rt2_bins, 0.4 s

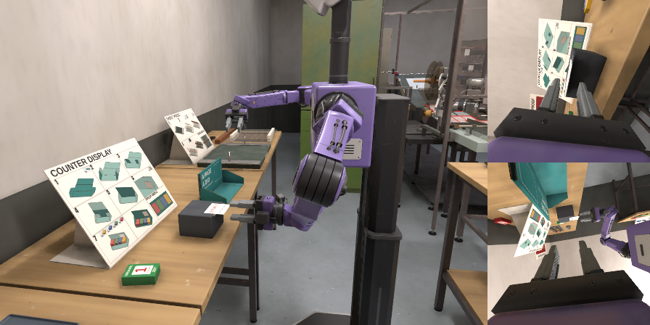R 454 -220 1135, 1 91 -43, -100 1 0, 40. L 369 231 954, 100 -9 0, -1 0 -100, 34. Base. Camera 178 1159 1374, 16 -95 -27, -99 -16 -3

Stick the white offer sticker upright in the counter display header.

0 128 128 128 128 128 128 146 143 125 130 128 128 128 195 128 128 128
